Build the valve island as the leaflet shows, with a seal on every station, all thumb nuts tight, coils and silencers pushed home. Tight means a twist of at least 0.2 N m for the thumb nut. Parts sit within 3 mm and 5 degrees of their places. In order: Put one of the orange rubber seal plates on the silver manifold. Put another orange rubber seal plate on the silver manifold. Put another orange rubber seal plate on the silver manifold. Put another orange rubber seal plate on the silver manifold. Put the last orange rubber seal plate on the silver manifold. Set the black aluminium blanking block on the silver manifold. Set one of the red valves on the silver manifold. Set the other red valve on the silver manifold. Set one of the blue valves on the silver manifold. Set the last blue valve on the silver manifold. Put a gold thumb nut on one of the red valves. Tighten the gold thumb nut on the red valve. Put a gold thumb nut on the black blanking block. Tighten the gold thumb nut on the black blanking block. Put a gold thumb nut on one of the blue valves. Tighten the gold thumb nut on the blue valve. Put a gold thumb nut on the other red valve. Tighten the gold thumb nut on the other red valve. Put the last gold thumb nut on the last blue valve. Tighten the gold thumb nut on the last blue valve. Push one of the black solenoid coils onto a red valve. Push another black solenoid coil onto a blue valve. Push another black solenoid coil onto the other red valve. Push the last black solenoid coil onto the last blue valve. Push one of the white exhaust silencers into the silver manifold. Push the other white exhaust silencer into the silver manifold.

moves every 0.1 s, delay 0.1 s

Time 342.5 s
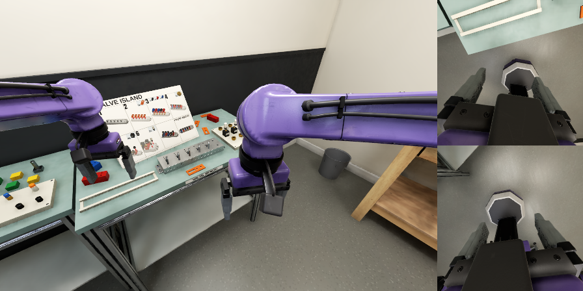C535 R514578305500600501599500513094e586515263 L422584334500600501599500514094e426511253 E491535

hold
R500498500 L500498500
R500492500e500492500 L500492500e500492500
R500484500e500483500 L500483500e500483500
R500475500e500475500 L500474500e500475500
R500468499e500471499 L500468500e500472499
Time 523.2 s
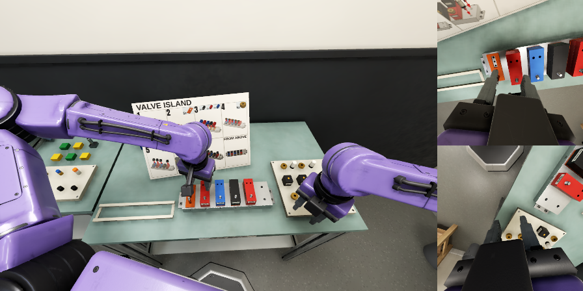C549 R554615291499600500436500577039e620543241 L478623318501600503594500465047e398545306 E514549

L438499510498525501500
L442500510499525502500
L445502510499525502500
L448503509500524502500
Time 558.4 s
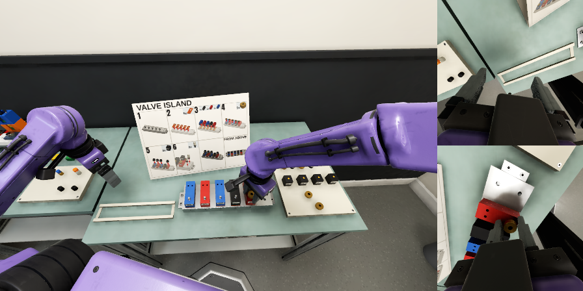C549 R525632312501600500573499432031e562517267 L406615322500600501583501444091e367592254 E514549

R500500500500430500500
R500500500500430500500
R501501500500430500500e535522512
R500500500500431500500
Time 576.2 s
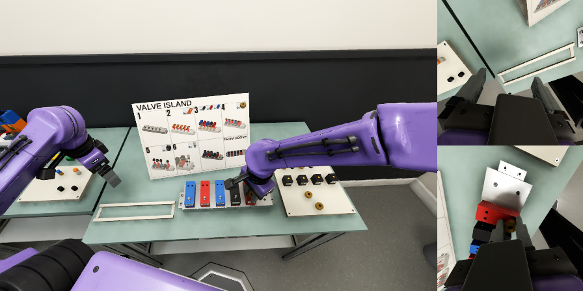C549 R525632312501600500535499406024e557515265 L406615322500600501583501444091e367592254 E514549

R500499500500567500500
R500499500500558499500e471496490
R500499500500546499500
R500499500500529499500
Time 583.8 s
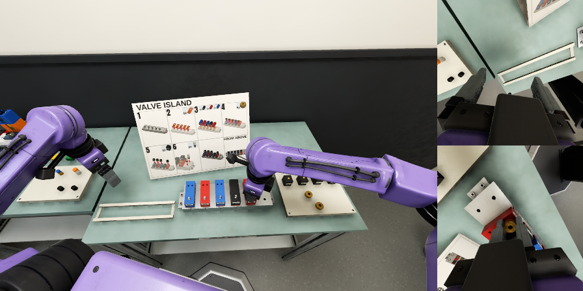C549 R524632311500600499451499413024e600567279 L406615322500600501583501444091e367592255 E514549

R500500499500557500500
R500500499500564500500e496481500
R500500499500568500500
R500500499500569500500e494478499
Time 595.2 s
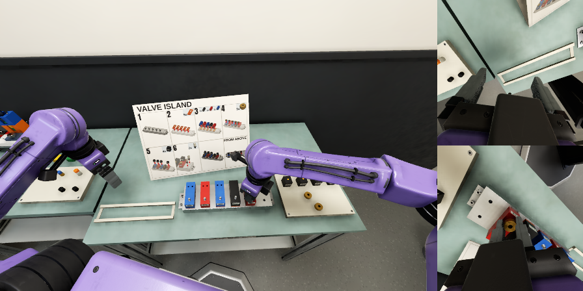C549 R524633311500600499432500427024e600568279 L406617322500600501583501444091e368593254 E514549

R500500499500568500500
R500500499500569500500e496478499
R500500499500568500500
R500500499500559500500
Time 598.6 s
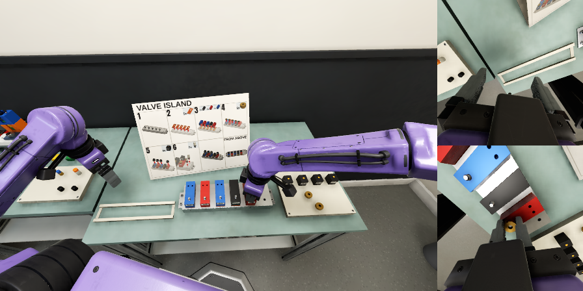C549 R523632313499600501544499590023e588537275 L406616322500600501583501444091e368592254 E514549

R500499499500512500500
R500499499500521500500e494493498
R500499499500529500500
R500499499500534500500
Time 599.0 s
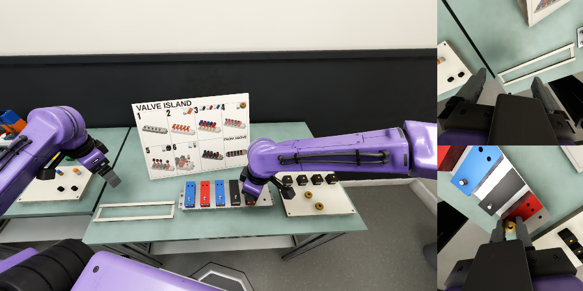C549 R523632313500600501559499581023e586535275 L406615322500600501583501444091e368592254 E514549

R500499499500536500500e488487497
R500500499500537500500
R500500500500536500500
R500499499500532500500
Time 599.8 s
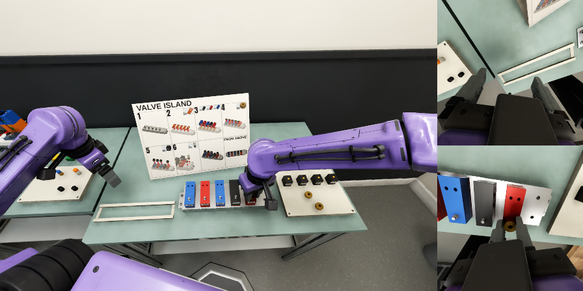C549 R524632313501600501594499533024e579528273 L406616322500600501583501444091e368592254 E514549

hold
hold
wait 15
R500499500500511500500e497498498
R500499500500525500500
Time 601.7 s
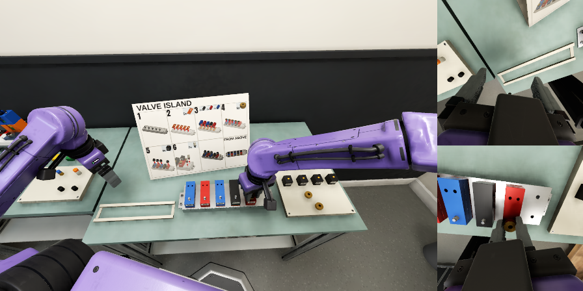C549 R524632313500600501595499530024e579528273 L406616322500600501583501444091e368592254 E514549

R500499499500543500500
R500500499500554500500e476482492
R499500500500545500500
R499500500500528500500
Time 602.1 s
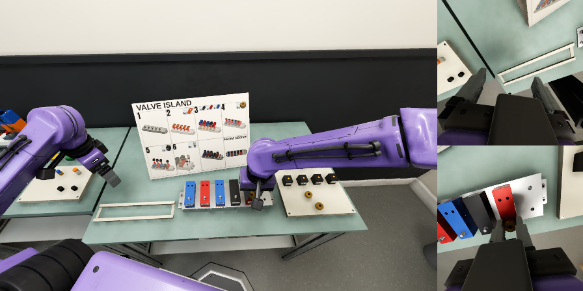C549 R525632313501600501598499482025e573523271 L406615322500600501583501444091e367592255 E514549

hold
hold
hold
hold
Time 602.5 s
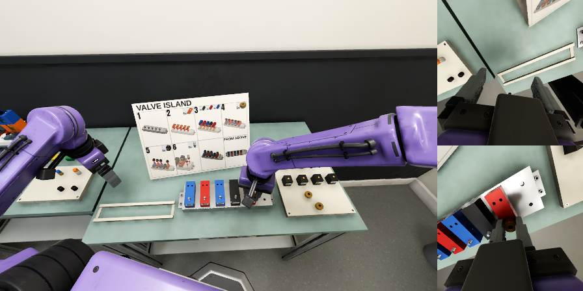C549 R525632313501600500596499472024e572522270 L406615322500600501583501444091e367592254 E514549

R499499500500512500500
R500500499500524500500
R500500500500539500500e481489493
R500500499500550500500
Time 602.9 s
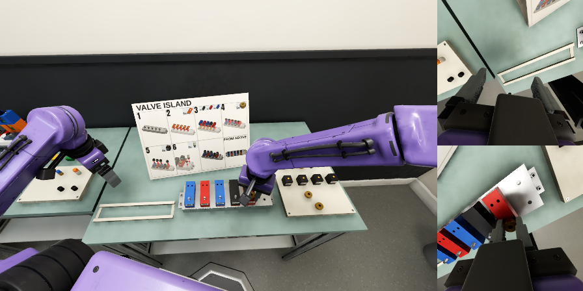C549 R525632312501600500591499458024e570521270 L406615322500600501583501444091e367592254 E514549

R500499500500557500500e472487490
R500499500500561500500
R501499500500561500500
R501499500500561499500e470491489
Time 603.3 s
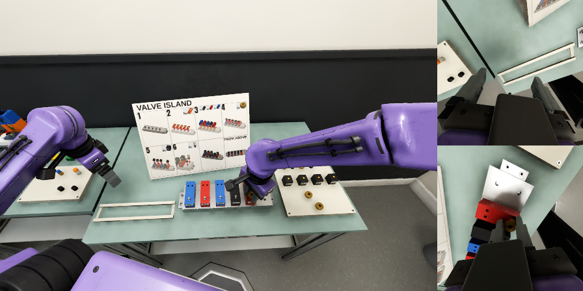C549 R525632312500600500550499413024e562517267 L406615322500600501583501444091e368592254 E514549

R501499500500562499500
R501499500500560500500
R501499500500552500500
R500499500500541500500
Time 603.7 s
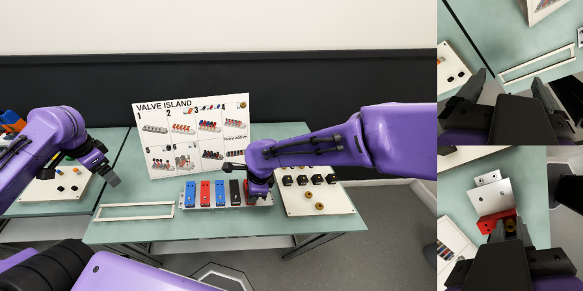C549 R525632311500600499479499402025e550514263 L406615322500600501583501444091e368592254 E514549

R500499500500526500500
R500500500500514500500
hold
hold
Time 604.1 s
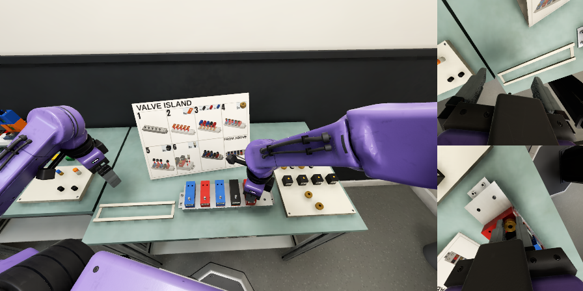C549 R525632311500600499457499410024e546514262 L406615322500600501583501444091e368592255 E514549

hold
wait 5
R501501500500504500500
R500501500500509500500
R500501500500513500500
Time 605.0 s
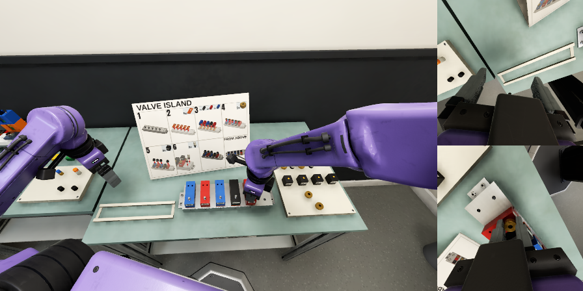C549 R525632311500600499455499411023e546514262 L406615322500600501583501444091e368592255 E514549

R500501500500514500500
R500501500500511500500
hold
hold
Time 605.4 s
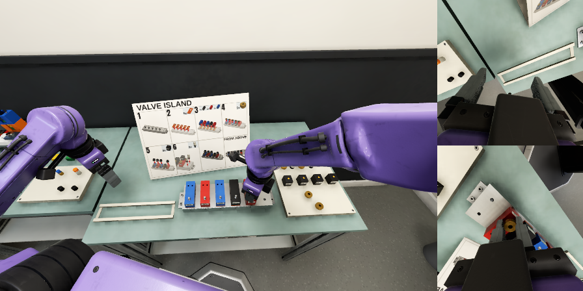C549 R524632311500600499445499417024e544514261 L406615322500600501583501444091e368592255 E514549

hold
hold
R500501500500501500515
R500501500500501500511
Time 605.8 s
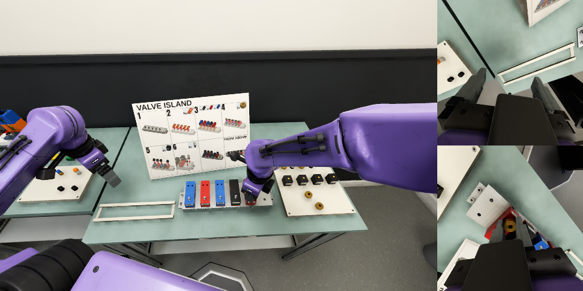C549 R524632311500600499443499418024e544514261 L406615322500600501583501444091e368592255 E514549

hold
hold
hold
R500500499500500500506
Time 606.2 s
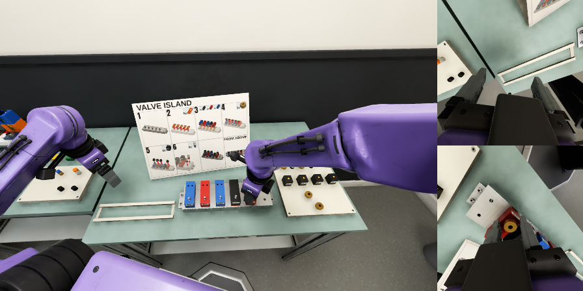C549 R524632311500600499443499418039e544514261 L406615322500600501583501444091e368592255 E514549

hold
R500500500
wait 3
R500493500500496500500
R501487500500491500500e511494495
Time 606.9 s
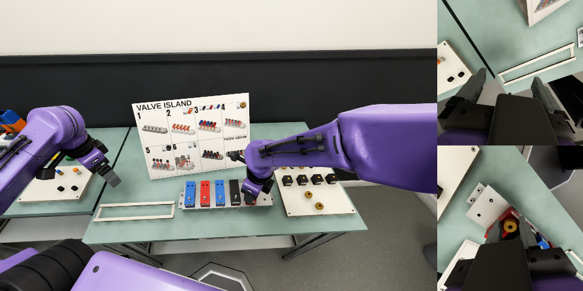C549 R524632311500600499443499418035e544514261 L406615322500600501583501444091e368592255 E514549

R500481500500484500500
R501481499500478500500
R503485500500472500500
R507492500500467500500
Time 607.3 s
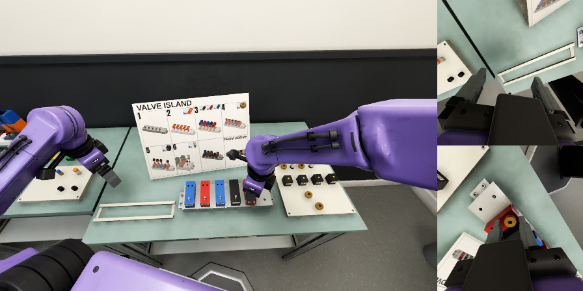C549 R525627311500600499459499409035e549511259 L406615322500600501583501444091e368592255 E514549

R512496501500462500500
R517499502500458500500e534503507
R522499503500454500500
R527500503500451500504
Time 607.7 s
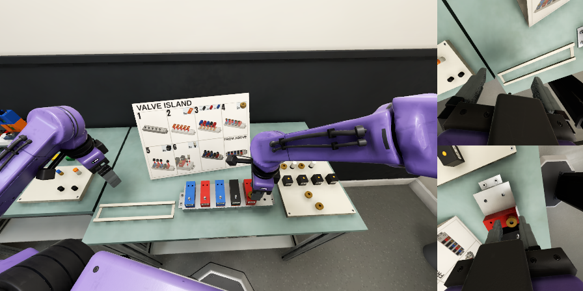C549 R529625312500600500500500400035e559512260 L406615322500600501583501444091e368592254 E514549

R531500503500449500500e547509504
R533500503500448500497
R534499504500448499500e551514501
R533499504500448499500
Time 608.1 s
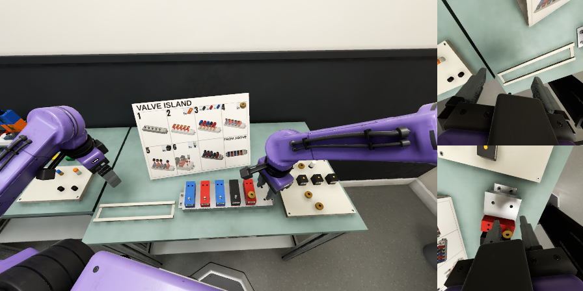C549 R537625313500600500548500412037e570514261 L406615322500600501583501444091e368592254 E514549

R532500504500449499500
R530501504500450500500
R529502504500450500500e542522495
R529502504500451500500
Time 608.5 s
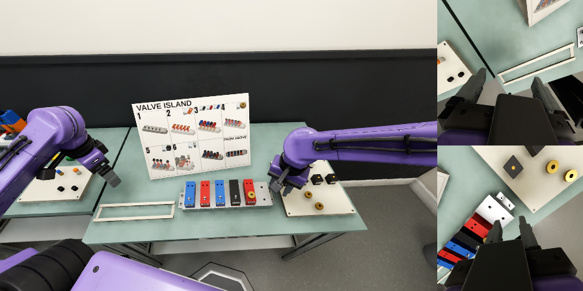C549 R548625315501600500591500459036e589521260 L406615322500600501583501444091e368592254 E514549

R531503504500451499500
R533504504500451499500e538526492
R533505504500451499500
R533506505500451500500
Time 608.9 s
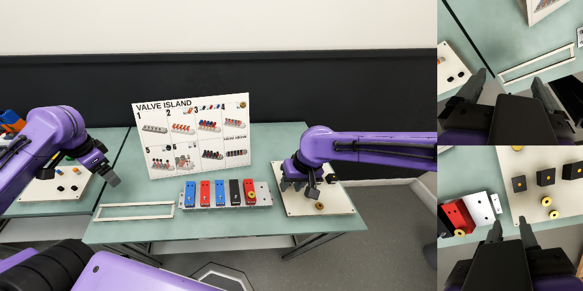C549 R558626317500600501599500513036e602529257 L406615322500600501583501444091e368592255 E514549

R532508505500451500500
R532509505500451500500e529528490
R530510504500452500500
R528512503500453499500
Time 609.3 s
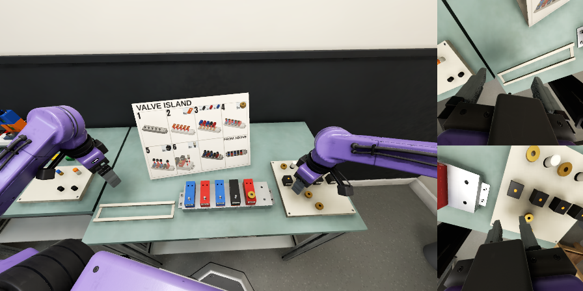C549 R567628319500600501578500563036e611538254 L406615322500600501583501444091e368592254 E514549

R524513502501454499500e519525492
R520514501501454500500
R516517501500453500500
R513522500500455500500
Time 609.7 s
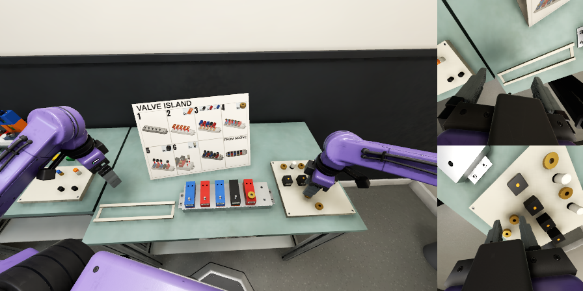C549 R574632319500600501542499591036e616544252 L406616322500600501583501444091e368592254 E514549

R509524500500465500500e507521501
R505524500500478500500
R502520500
R500516500
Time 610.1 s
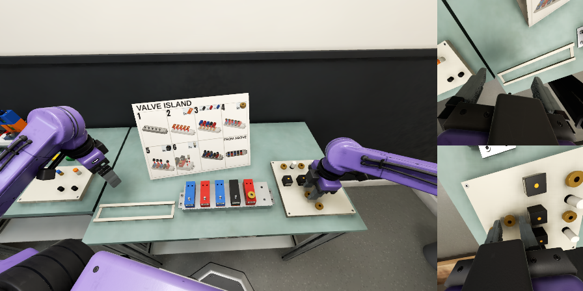C549 R577640319499600500500500600036e618551253 L406615322500600501583501444091e367592254 E514549

R499511499
R499508499
hold
hold
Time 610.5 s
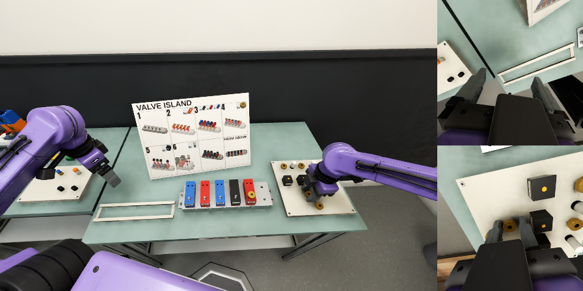C549 R577644318499600500498500600036e618552254 L406615322500600501583501444091e368592255 E514549

hold
hold
R502500500
R503500499
hold
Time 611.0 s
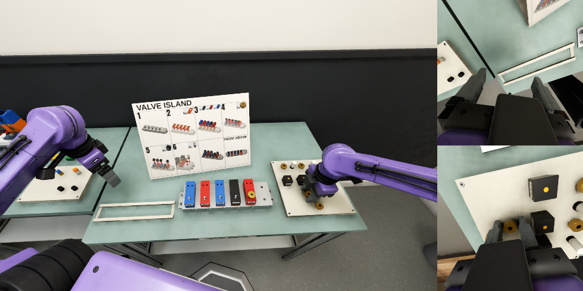C549 R577644318499600500498500600036e618553254 L406615322500600501583501444091e368592255 E514549

R502500499
hold
R501500500500500500492
R500500500
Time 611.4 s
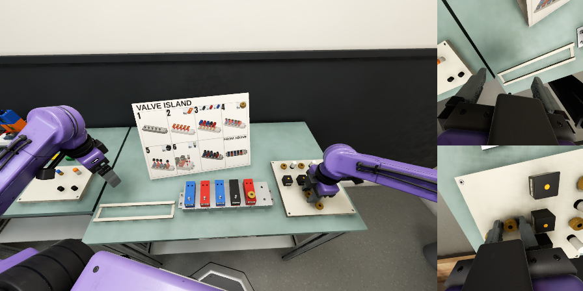C549 R578644318499600500498500600036e619553253 L406615322500600501583501444091e367592255 E514549

R500500500500500500492
hold
R500500500500500500492
hold
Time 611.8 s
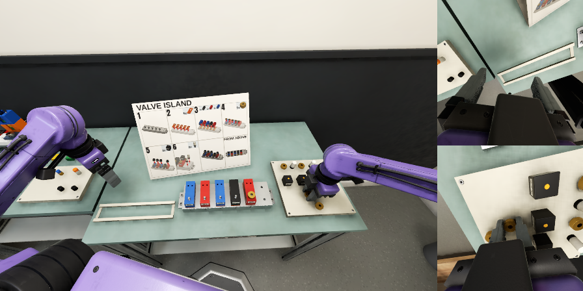C549 R578644318499600500498500600024e619553253 L406615322500600501583501444091e368592255 E514549

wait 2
R500494500500499500500
R500488500500497500500
R500481500500494500500
R499477499500490500500
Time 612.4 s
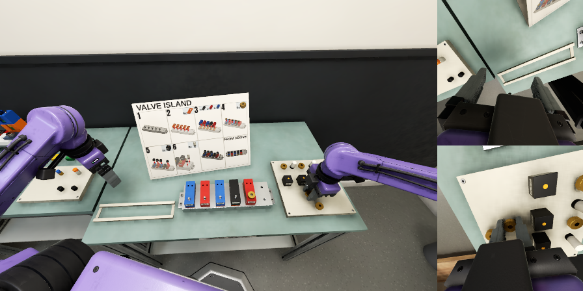C549 R578642318499600500496500600024e619552253 L406615322500600501583501444091e367592254 E514549

R496476499500485500500e502496493
R491477498500479500500
R482478498500470500500
R473480497500462500500
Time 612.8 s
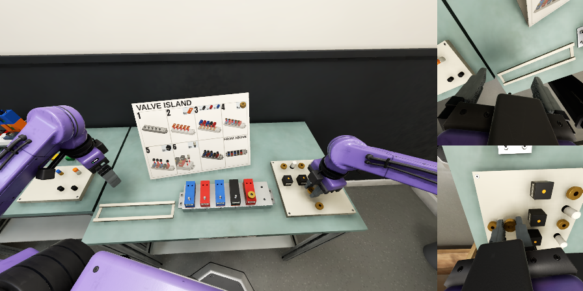C549 R575634318499600501474499597024e619550251 L406615322500600501583501444091e367592255 E514549

R462481496500453500500e493497512
R455483495500447500500
R450486495500443500500
R448488495500442500500
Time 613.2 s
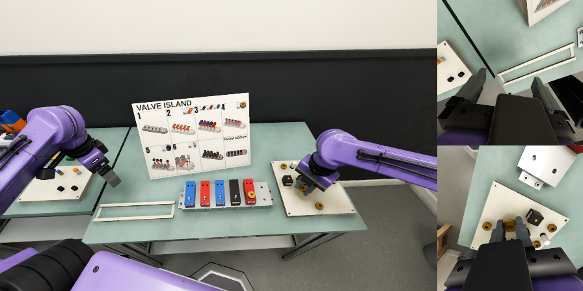C549 R562628316499600500427500568024e616549255 L406615322500600501583501444091e367592255 E514549

R450492494500443500500e485503525
R452494494500445501500
R452497494500445501500
R451498494500444501500
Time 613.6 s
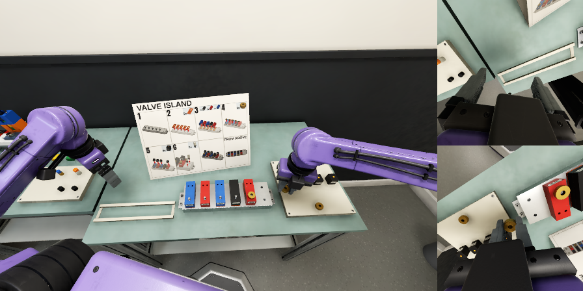C549 R547626313500600499401500512024e611550264 L406616322500600501583501444091e368592254 E514549

R449499495500443501500e476511530
R447499496500442501500
R448499496500443500500
R450499495500444501500e471515528
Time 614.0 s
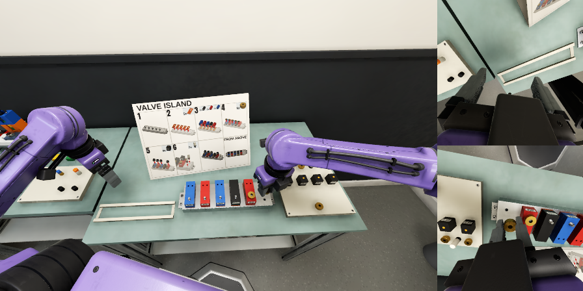C549 R531626312500600499413500450024e602553274 L406616322500600501583501444091e368592254 E514549

R453500495500448500500
R457500496500453501500
R465500497500460501500
R473501498500467501500e482513514
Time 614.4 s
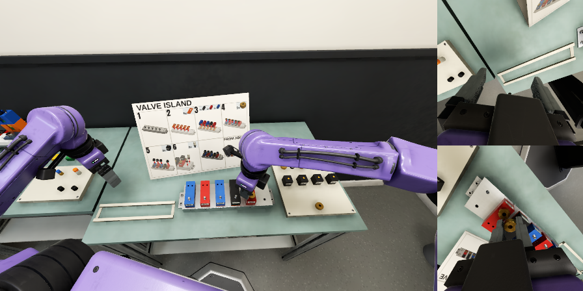C549 R517626311501600499452499412024e593556281 L406615322500600501583501444091e368592254 E514549

R481504498500475501500
R487508498500482500500
R492510499500488500500
R496510500500493500500
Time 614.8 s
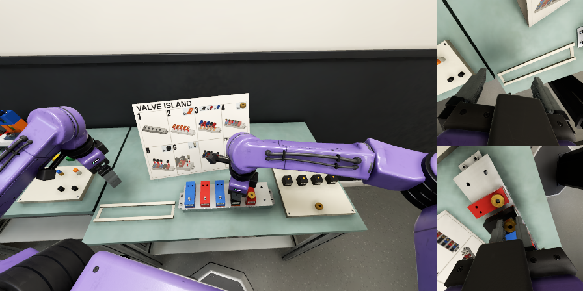C549 R512628310501600499475499403024e589561284 L406616322500600501583501444091e368592254 E514549

R498507500
hold
R500501500501499500500
hold
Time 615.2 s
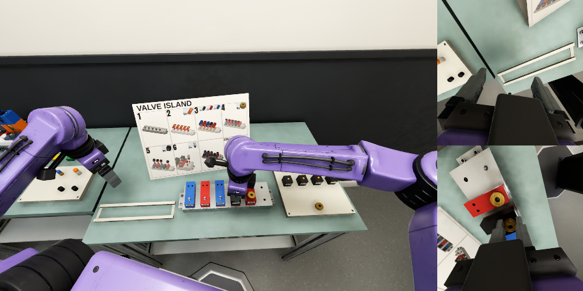C549 R511630311501600499478499403024e589562285 L406616322500600501583501444091e368592254 E514549

hold
hold
R500501499500500500490
R501502499
R501504499
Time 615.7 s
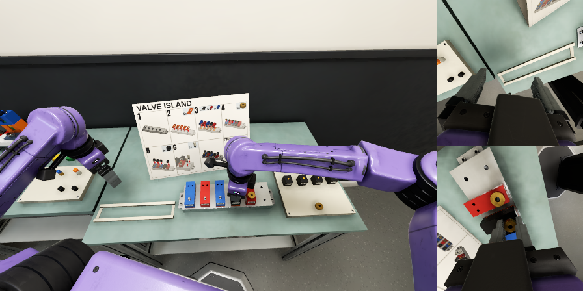C549 R512630310501600499478500402023e589562285 L406616322500600501583501444091e368592254 E514549

R501504500
R500505500
R500504500
R500504500
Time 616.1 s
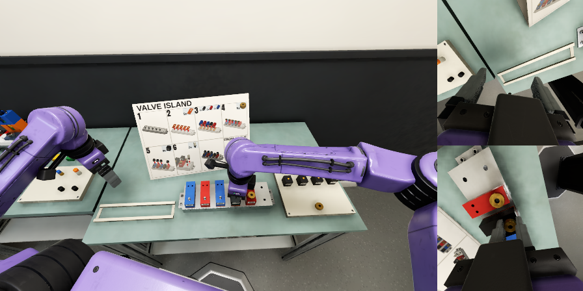C549 R512631310501600499478500402023e589563285 L406616322500600501583501444091e368592254 E514549

R500503499500501500500
R500503499500506500500
R500503499500513500500
R500503499500523500500e499496499
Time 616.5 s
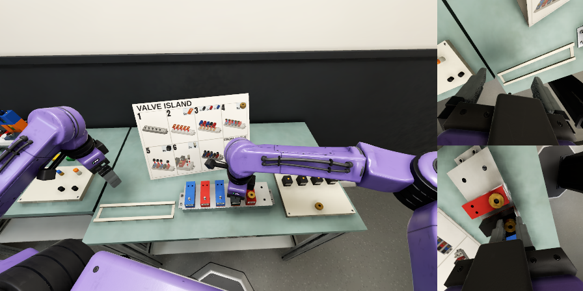C549 R511632311501600499473500404023e589562285 L406616322500600501583501444091e368592254 E514549

R501503499500533500500
R501503499500545500500
R501503499500555500500e496482498
R501503499500562500500
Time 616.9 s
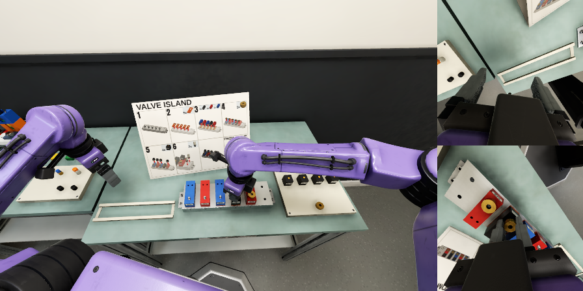C549 R511630310500600499435500424023e588557284 L406615322500600501583501444091e367591255 E514549

R501503499500565500500
R501503499499566500500e492477497
R501503499499566500500
R501503499499567500500
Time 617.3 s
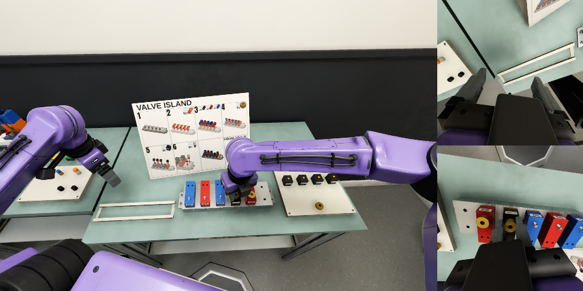C549 R510631310499600500401499486023e586550283 L406615322500600501583501444091e368592255 E514549

R500503499500567500500e487476495
R500503499500567500500
R500503499500566500500
R500503498499566500500e483475494
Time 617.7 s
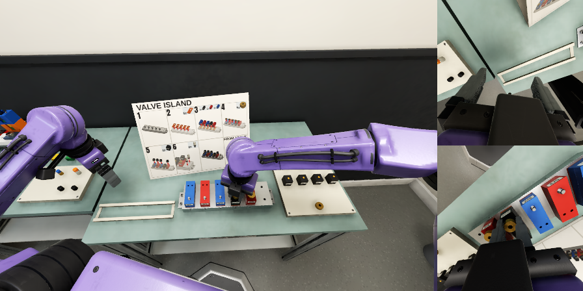C549 R510631311499600500412499548023e582543282 L406615322500600501583501444091e367592255 E514549

R500503498499567500500
R500503498499567500500
R500503498500567500500e478475491
R500503499500567500500
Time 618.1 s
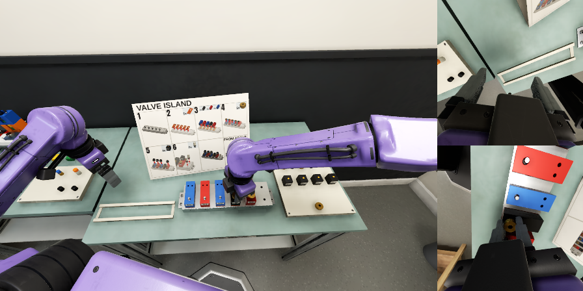C549 R510631312499600501467499594023e577535279 L406615322500600501583501444091e367592255 E514549

R500503499500567500500
R500503499500567500500
R500503499500567500500e470479487
R500503499499567500500
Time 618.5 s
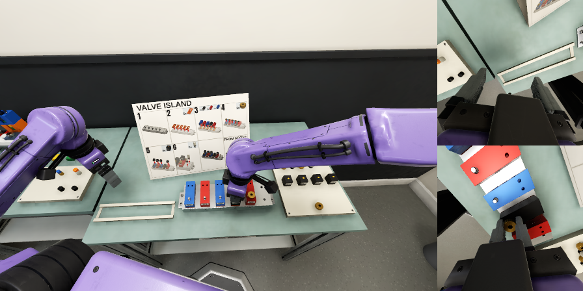C549 R510631312500600501548499588023e566525275 L406615322500600501583501444091e368592255 E514549

R500503499499567500500
R500503499500566500500
R500503499500566500500
R500503499500567500500e467488486
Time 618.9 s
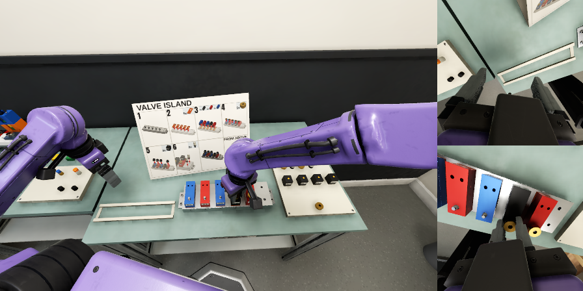C549 R511631312500600501594499534023e556519270 L406615322500600501583501444091e368592255 E514549

R500503499500567500500
R500503499500567500500e475494490
R500503499500567500500e484498494
R500503499500567500500e492500498
